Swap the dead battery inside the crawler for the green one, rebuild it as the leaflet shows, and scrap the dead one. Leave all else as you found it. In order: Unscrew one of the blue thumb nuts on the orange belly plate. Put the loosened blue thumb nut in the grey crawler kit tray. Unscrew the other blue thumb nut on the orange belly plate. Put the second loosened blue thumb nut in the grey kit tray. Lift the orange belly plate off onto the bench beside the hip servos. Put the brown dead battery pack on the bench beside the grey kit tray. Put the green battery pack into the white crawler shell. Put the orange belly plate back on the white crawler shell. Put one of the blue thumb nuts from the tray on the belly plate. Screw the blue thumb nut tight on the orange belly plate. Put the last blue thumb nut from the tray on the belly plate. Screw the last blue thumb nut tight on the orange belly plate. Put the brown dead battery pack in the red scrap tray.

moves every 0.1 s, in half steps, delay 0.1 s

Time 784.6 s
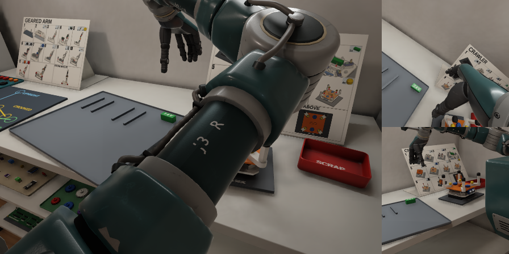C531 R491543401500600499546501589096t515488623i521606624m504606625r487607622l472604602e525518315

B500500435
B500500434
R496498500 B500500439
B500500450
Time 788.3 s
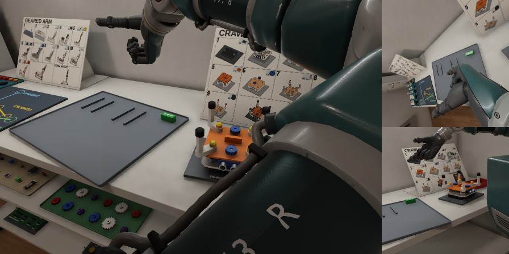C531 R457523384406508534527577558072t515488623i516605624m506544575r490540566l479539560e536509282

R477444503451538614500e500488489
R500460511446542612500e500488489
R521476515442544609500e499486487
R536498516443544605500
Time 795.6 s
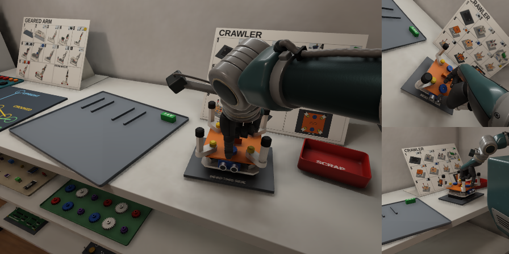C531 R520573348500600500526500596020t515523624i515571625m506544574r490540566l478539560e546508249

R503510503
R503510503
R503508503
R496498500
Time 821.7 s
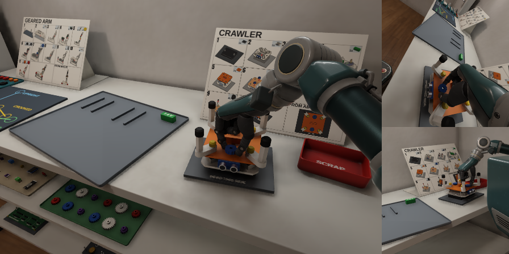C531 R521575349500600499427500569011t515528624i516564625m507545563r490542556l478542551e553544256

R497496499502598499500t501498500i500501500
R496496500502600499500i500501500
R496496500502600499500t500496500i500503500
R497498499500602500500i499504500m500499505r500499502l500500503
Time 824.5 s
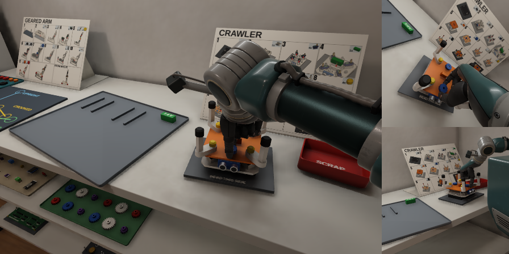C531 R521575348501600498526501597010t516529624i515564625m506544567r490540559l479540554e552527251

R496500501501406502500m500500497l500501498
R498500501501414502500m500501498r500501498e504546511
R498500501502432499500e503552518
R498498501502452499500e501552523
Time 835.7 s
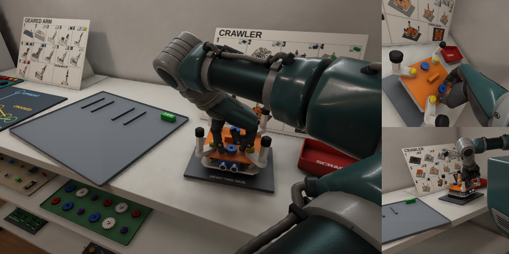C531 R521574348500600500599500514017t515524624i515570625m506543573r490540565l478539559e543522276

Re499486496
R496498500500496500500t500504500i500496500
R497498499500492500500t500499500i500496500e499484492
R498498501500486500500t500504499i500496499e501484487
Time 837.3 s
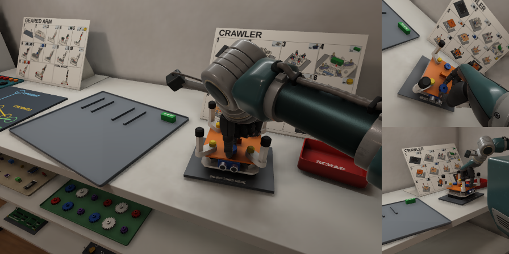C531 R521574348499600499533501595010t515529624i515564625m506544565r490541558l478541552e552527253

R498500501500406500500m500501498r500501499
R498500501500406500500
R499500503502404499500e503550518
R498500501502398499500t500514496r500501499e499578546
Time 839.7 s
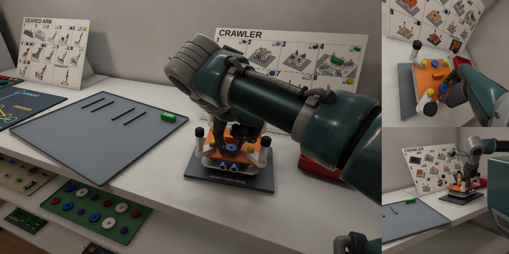C531 R521574348499600500590501543015t517526624i515568625m506545563r490542556l478541551e549531268

R499498498499544496500m500500506
Rt499499500i500502500m500500503l501498503
R499500496498502501500m500500502r500500502l501498503
Rm500500502r500500502l501499503
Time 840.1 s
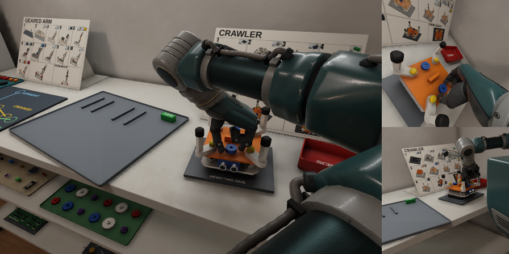C531 R521574348500600500599500514017t516525624i515569625m506544569r490540562l478539555e543520276

Ri500501500m500500505r500500504l500500504
R496500501t499504500i500497500e498494501
R496500501500498500500e496486500
R496498501500496500500e496480495
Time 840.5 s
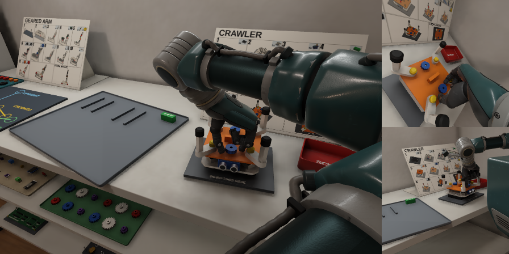C531 R521574348500600499599500514015t515526624i515569625m507543574r490540566l479539559e543520276

R496500500500494500500t500499500i500497500e499484492
R497500499500488500500e502490488
R497500499500480500500i500497500
R498500501500448500500t500503500
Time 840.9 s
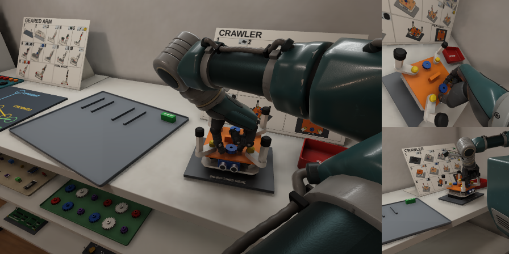C531 R521574348500600499598500520014t515526624i515566625m507544574r490540566l478539560e542516275

R498500501500408500500t501510498i501492498m500500498r500500498l501501498
R497500499500384500500t501515496i502487496m500500497r500500497l501500497
R497500499500380500500t501514496i502487496m500500497
R498498501501386502500t500514496i502486496m500500497r500500497l501500497
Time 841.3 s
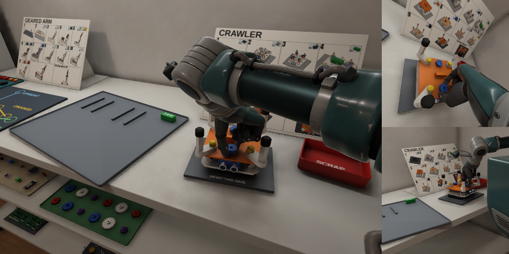C531 R521575348500600498559501581010t516529624i515565625m507544571r490540563l479539557e550522257

R498498501503394501500m500500497r500500497
R498500501503400501500m500500497l500500498
R498498501503404501500m500500497r500500497l500500498
R499498503501406502500
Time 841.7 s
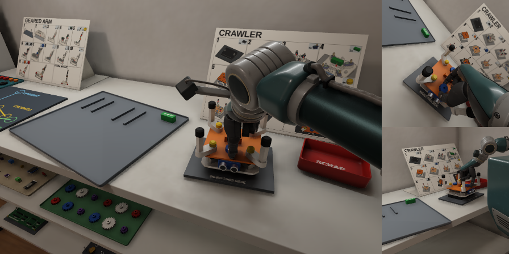C531 R521575348500600499499501600010t516529624i515565625m507544568r490540561l479539555e553529249

R499498503501404502500m500500497r500501497l500501498e504552520
R497500503501398502500e500580548
R498500501501400502500t499514496m500500497l500501498
R498500501501434502500m500501498r499501498
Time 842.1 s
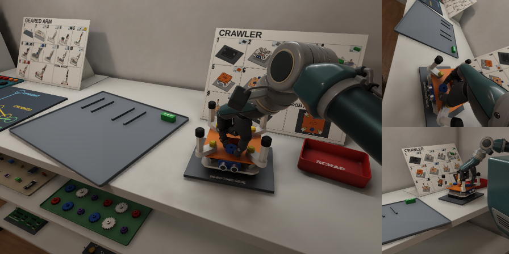C531 R521575348500600500436500577010t516529624i515564625m507544565r491541558l479540552e553539252

R496498501500472500500
hold
Rr500502499l500501499
R498500501498502501500t499510497i502490497r500501500l500501500
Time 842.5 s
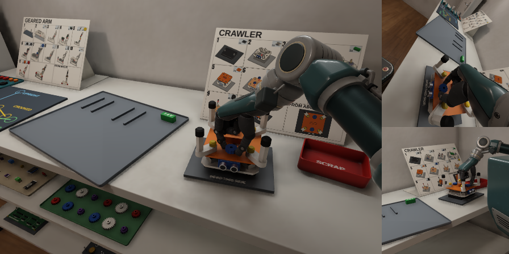C531 R521574348500600500421500562010t516529624i515564625m507545563r490542556l479541551e553544258

R497498499498512501500t500504499i501496499
R497498499500528500500t500499500i500501500r500499500l500499501
R497496499499558498500t500499500r500499500
R497496499499584498500t500498500i499502500
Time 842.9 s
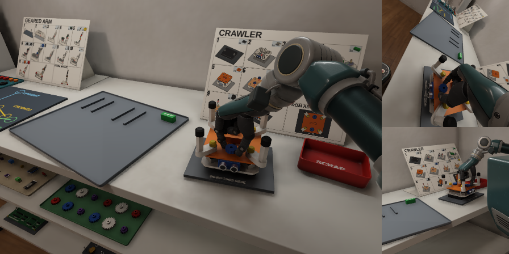C531 R521574348500600499436501577013t516528624i516566625m507545563r490542556l478541552e553542254

R496494500500598500500i500502500
R495496498500600500500t501498500
R496496500500602500500
R496498500502604499500t500498500m500499504r500499502l501500502e495480521
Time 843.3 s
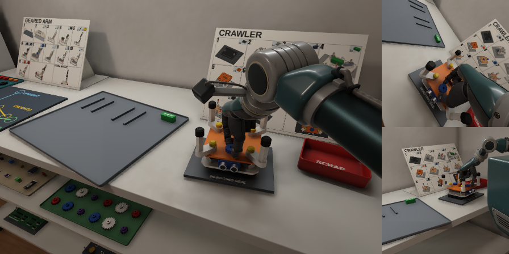C531 R521574348500600498500502600016t517526624i516568625m507545563r490542556l478540552e554536249

R496498501502604499500t499499500i500501500m500499506r500500504
R496498500500610500500t499499500m500499507r500499503l501499505
R496498500500620500500m499500506r500499506
R496502500497626499500m499500505l500499502e464466605
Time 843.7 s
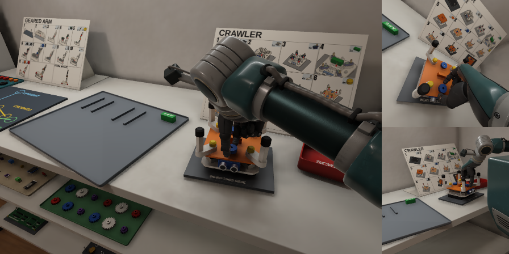C531 R521573348499600500562501579017t516525624i516569625m507543570r490541560l479540555e552533257

R496504500497626499500m500500502r500500504l500500502e450432602
R497502499497596497500i499500500m500500502r500500502e452422573
R499498496499550496500r500500502
Rl500500502
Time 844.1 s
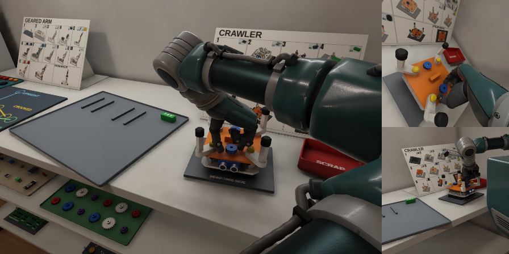C531 R521574348500600500599500514017t516524624i515570625m506543574r490540565l478539558e543520276

hold
Rt499499500
Rt499504500i500495500
R496500501498498501500e497488499
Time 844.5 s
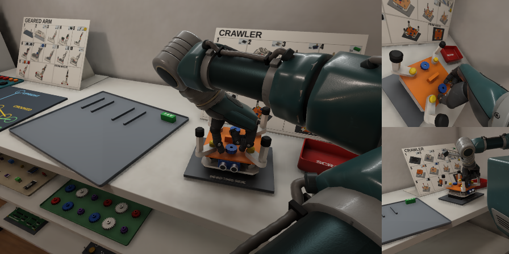C531 R521574348500600500599500514017t515524624i515570625m506543574r490540566l478539559e543521276

R498500501500496500500i500495500e496480495
R498498501500494500500t500503500i500496500e497478493
R497500499500488500500i501496499e500488489
R496498500500482500500t501509498i502490497m500500497r500500497l501500498
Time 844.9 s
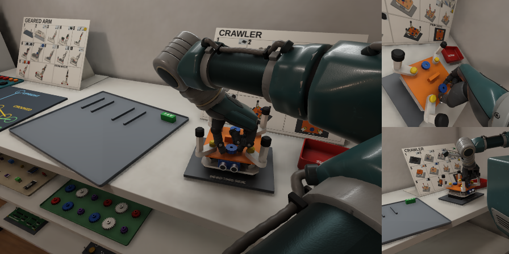C531 R521574348500600499599500517012t515527624i515566626m506543574r490540566l478539559e542517276

R498500501500452500500t501514496i502485495
R496500501500412500500m500500497r500500497l501501497
R496498501500386500500t501515496i502484495m500500497r500500497
R496498501501380502500t502514496m500500497r500500497l501500498
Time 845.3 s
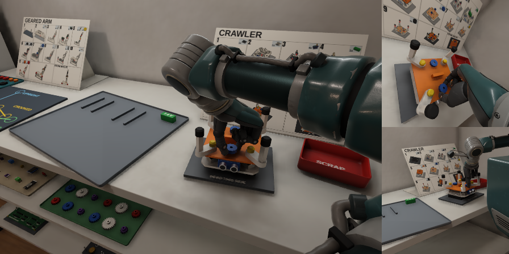C531 R521574348500600499582501557010t515529624i515564625m506543571r490540563l479540557e546518267

R496498501501384502500m500500497r500500497l500500498
R496496501503394501500m500500497r500500497l500500498
R496494501502400499500
R496494500502404499500t501514496m500500497r500501497l500501498
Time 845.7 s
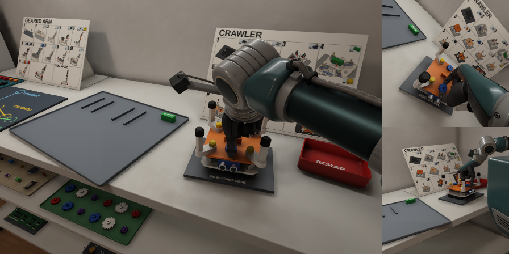C531 R521574348500600499509501600010t515529624i515564625m506544567r490540559l479540554e553529249

R496494500501406502500e506532493
R497496499501404502500e504548516
R496496501500398500500m500501498r499501499l500501498e501582545
R497498499500398500500
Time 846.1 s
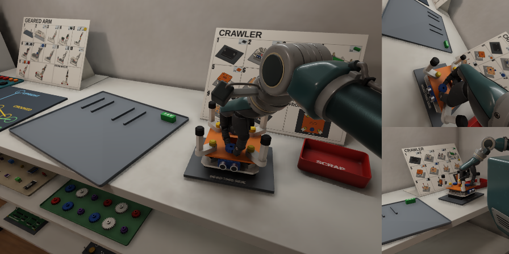C531 R521574348500600499452501588010t515529624i515564625m506544565r490541557l479541552e553534249

R497498499501428502500
Rm500501499r500502499
hold
R497498497
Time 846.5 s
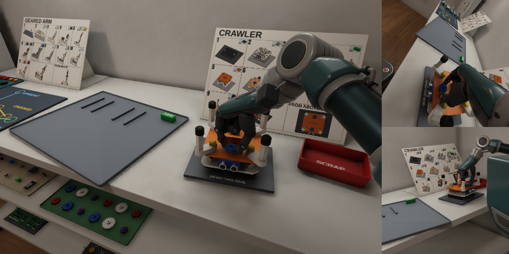C531 R521574349499600499421500562011t515529624i515564625m506545563r490542556l478542551e553544258

Rt501511497i502488496
R497500497499510498500t501504499i501495499
R497502499499526498500t500499500i500501500r500499500
R497502499499558498500t500499500i500501500
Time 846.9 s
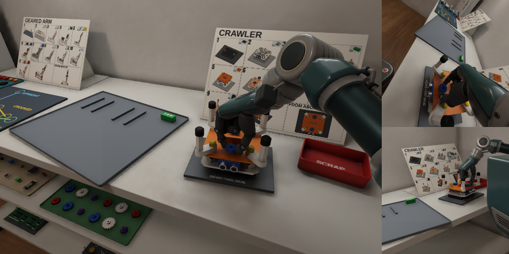C531 R521574348499600499424500565012t515528624i515565625m506545562r490543556l478542551e553544258

R497498499499586498500t500498500i500502500
R497496499500600500500t501498500i500502500
R496496500502602499500t501497500i500502500
R496498500502602499500t500498500
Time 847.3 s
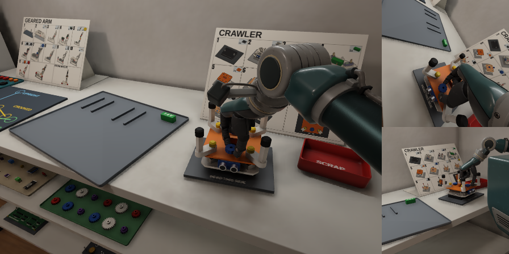C531 R521574348500600499473501596015t515526624i515568625m506545562r490542556l478542551e554540250

R496498500500604500500m500499504r500499502l500499503
R496498501500604500500t500499500i500501500m500499506r500499506
R496498501499610498500r500499505l501498506
R496500500499618498500m500501504l500499503
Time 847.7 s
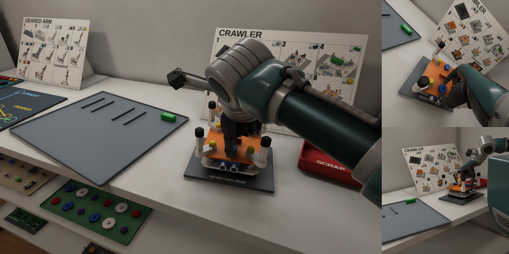C531 R521573348499600500544501590017t515525624i515569625m507544567r490541560l478541553e553534253

R496500500499626498500m500501504r500500502l500500503e464470605
R496504500497628499500m500500502r500500502l500500502e450434602
R497502497497596499500m500500502e452424573
R499498496499548496500m500500502r500500502
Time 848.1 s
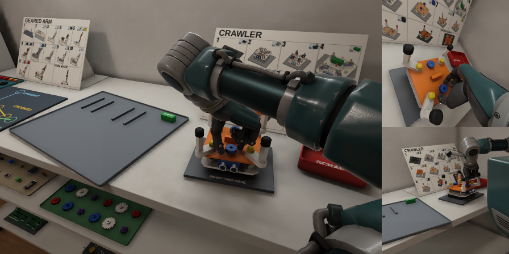C531 R521574348499600500597501525018t515524624i515570626m507545571r490541563l478540557e547527272

R499500496497514499500r500500502l500500501
Rr500500502
Ri500499500m500499502l501499502
Rt500504500i500495500l501499501
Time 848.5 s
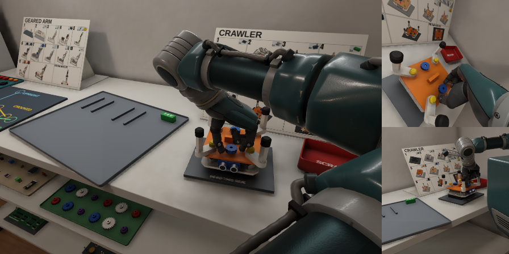C531 R521574348500600500599500514018t515524624i515570626m507545572r490541565l478540559e543521276

R496500500500498500500e497486497
R496500500500496500500i500494500e496482495
R497498499500494500500t500500501e497482493
R497498499500488500500t500504499i501493498e501490491
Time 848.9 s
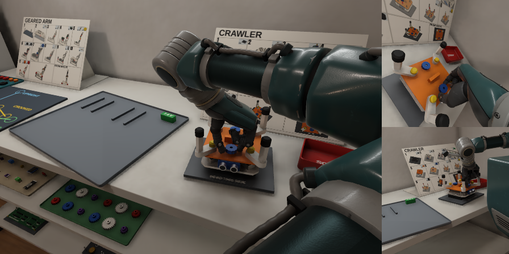C531 R521574348500600500599500515013t515527624i515566626m507544574r490541566l479539560e543519276

R498498501500482500500t501510497i502488496m500500497r500500497l500500498
R496498501500452500500t501515496i502485495l501500497
R496496501501412502500t501514496m500500497r500500497
R496494500501386502500t501515496i503485495m500500497r500500497l501501497
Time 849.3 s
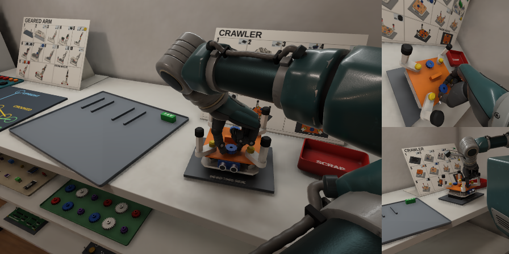C531 R521574348500600499592501539011t515528624i515564625m507544571r490541563l479539557e544518272

R497494499500380500500t501514496m500500497r500500497
R496496501502384499500m500500497l500500498
R496496501503394501500i502484495m500500497r500500497l500500498
R496496501503402501500
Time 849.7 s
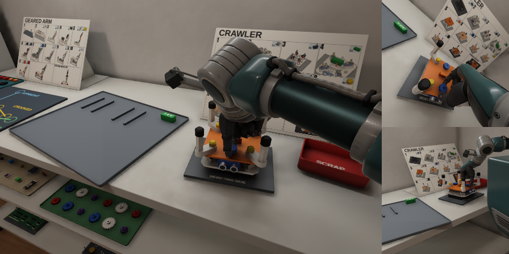C531 R521574348500600498534501594010t516529624i516564625m507544568r490540560l479540555e551525254

R496496501501404502500m500500497r500501497l500501498e509530473
R498500501501406502500
R501500502500404500500m500500497l500501498e504554520
R498500501500396500500m500501498r499501499e500588549
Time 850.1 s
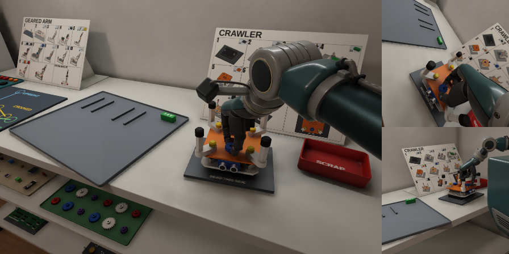C531 R521573348500600499469501595010t516529624i515564625m507544565r490541557l479540552e553532248

R497500499501396502500
R497500499501430502500
R497498499r500501499l500501500
hold
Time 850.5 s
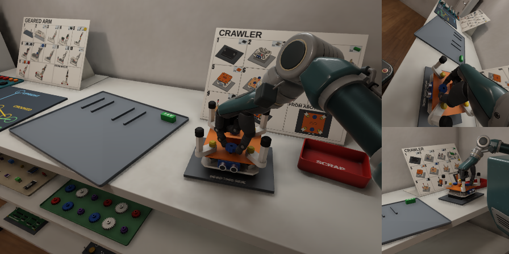C531 R521573349499600499422500562011t516529624i515564625m507545563r490542556l478541551e553544258

hold
hold
hold
R498500501
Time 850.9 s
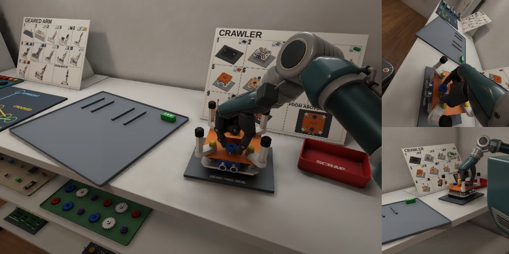C531 R521573348499600499422500562011t516529624i515564625m507545563r490543556l478542551e552544258

hold
hold
hold
R497498499
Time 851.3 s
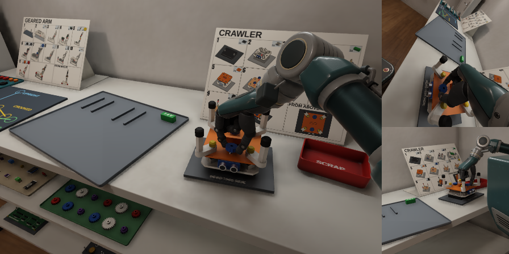C531 R521573348499600499422500562011t516529624i515564625m507545563r490543556l478542551e552544258

R497496499
hold
R498496501
hold
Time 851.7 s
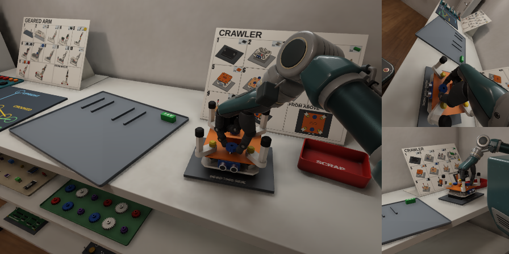C531 R521573348499600499422500562011t516529624i515564625m507545563r490543556l478542551e552544258

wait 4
R496498500
hold
hold
hold
R497480499500506500500
R494458500500516500500
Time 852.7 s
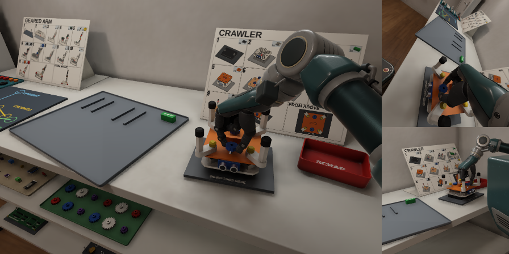C531 R521573348499600499422500562011t516529624i515564625m507545563r490543556l478542551e552544259

R487434505502524499500
R477426511500528500500
R461434520500530500500
R446452526499534498500t499514496
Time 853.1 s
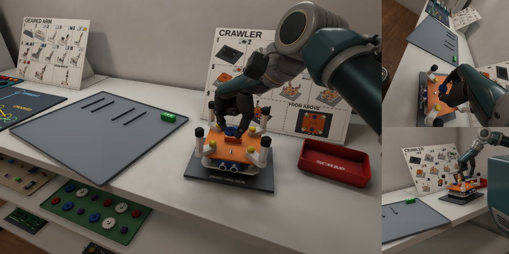C531 R519561350499600500432500573011t516529624i515564625m507545563r490543556l478542551e552538259

R430476534499536498500
R417496541500538500500e483466539
R409518547500540500500
R407532548502540499500
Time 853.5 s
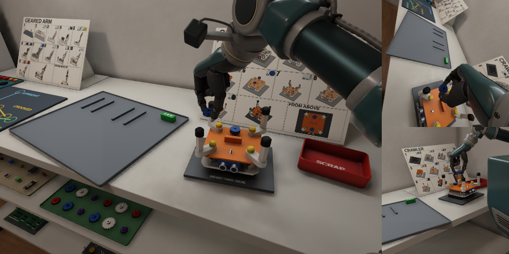C531 R506555357500600499452501588011t514529624i515564625m507545563r490543556l478542551e550531265

R409544547502540499500
R413552545500540500500
R414558543500540500500t502514496
R416562542502540499500e451494578
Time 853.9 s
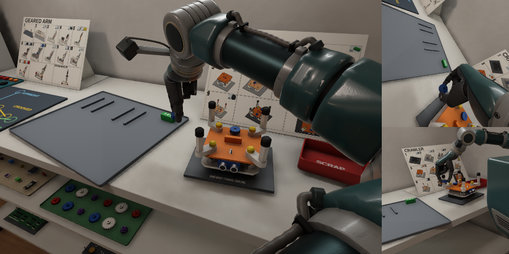C531 R486565368500600499482501598011t514529624i515564625m507545563r490543556l478542551e541526282

R419566541502538499500e444500580
R423566539502536499500e439510580
R432564534501534502500e444518570
R443558529501532502500
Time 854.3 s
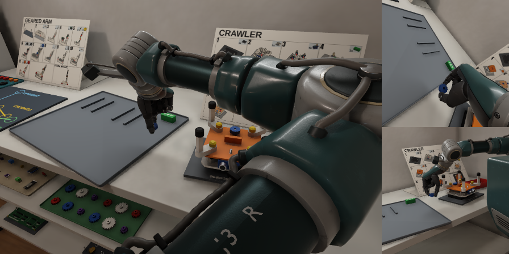C531 R472577375500600499505501600011t515529624i515564625m507545563r490543556l478542551e533526294

R461548520500526500500
R475538512502522499500
R488530503
R496524500
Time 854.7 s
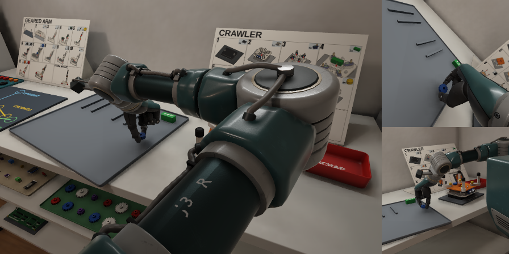C531 R464587380499600499524501597011t515529624i515564625m507545563r490543556l478542551e524530305

R499512498
R499504498499500498500
hold
hold
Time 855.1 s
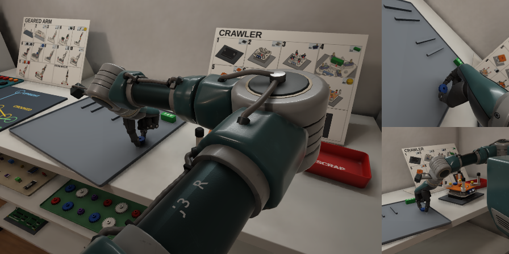C531 R463590380500600500526500597011t515528624i515563625m507545563r490543556l478542551e523532305

R497500499500500500500
hold
Ri502486496
hold
Rt501513497i502488497
Rt501505499i501495499
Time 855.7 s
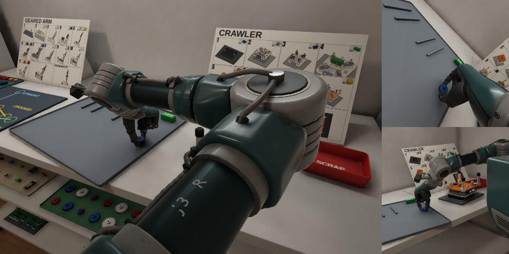C531 R463590380500600500526500597011t515528624i515564625m507545563r490543556l478542551e523532305

Rt500499500i500500499
Rt500499500i500501500
Rt500499500i500502500
Rt500498500i500502500
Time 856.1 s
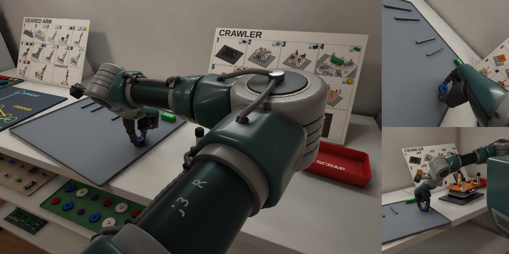C531 R463590380500600500526500597014t515526624i515565625m507545563r490543556l478542551e523532305

Rt500497500i500503500
Rt500497500i500503500
Rt500497500i500503500
Rt500497500i500503500
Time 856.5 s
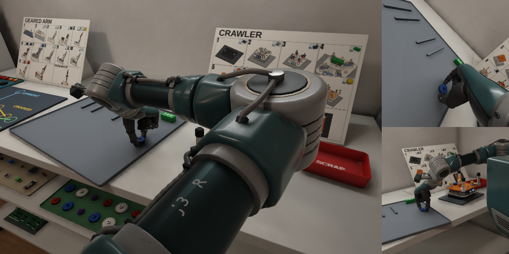C531 R463590380500600500526500597017t515524624i515567625m507545563r490543556l478542551e523532305

R500498500
R500484500
R502464499498500501500t500500499m500500501r500500501
R513434495t500501500m500499505r500497503l500500503
R529412493m499500506r500498506l501498505
